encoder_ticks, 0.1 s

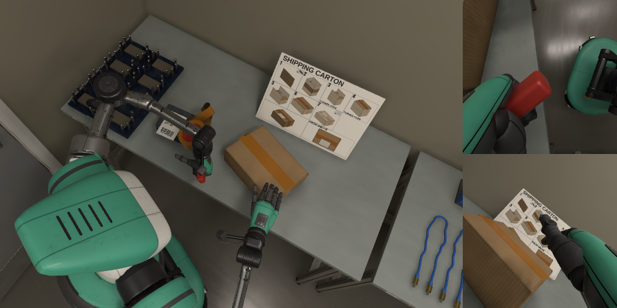R joints 14 40 -14 135 36 -46 10, 493 -94 977, 51 34 -79, 65 45 62, 0, tips 55 104 75, 21 110 122, 4 111 125, -13 109 121, -32 103 103. L joints 106 52 -98 118 103 -86 29, 347 140 936, -60 30 -74, -55 51 66, 47, tips -27 23 104, 20 -39 64, 5 -39 64, -11 -34 62, -21 -38 63. Torso joints 230. Base. Camera 133 -267 2122, 30 30 -91, 82 -57 8
2204,2500,1886,3586,2458,1530,2159,0,55,104,75,21,110,122,4,111,125,-13,109,121,-32,103,103,3250,2641,932,3392,3214,1072,2378,47,-27,23,104,20,-39,64,5,-39,64,-11,-34,62,-21,-38,63,230,0,0,2048

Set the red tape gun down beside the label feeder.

2201,2500,1885,3584,2458,1533,2157,0,56,103,75,22,111,122,4,111,124,-13,110,121,-33,105,102,3242,2602,905,3399,3194,1040,2366,48,-27,25,103,20,-41,60,5,-41,60,-11,-34,61,-20,-38,61,231,0,0,2048
